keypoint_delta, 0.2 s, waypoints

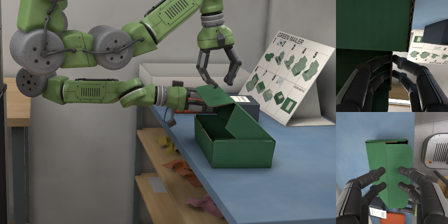R 155 314 1455, 20 98 3, -97 20 -14, 24, tips 18 -20 147, 18 20 146, -18 20 146, -18 -20 147. L 160 410 1608, 98 9 16, -16 3 99, 0, tips 19 5 145, 18 -7 146, -18 -7 146, -18 5 146. Base. Camera 531, 1 27 96, 100 -5 0

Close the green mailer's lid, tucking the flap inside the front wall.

R504504500502500500493500499t500499500i500502500m500502500r500499499 L500500500499501504501500495t500472481i500540469m500540468r500458467 B500500500
